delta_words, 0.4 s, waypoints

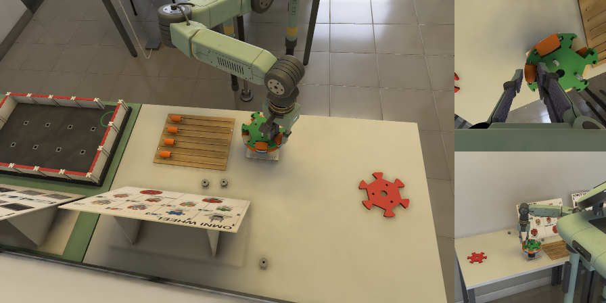R 72 718 433, 0 100 0, -77 0 64, 27. Base. Camera 838, -10 88 47, 99 12 0

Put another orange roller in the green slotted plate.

R left 21 up 32 away 8 ccw 1
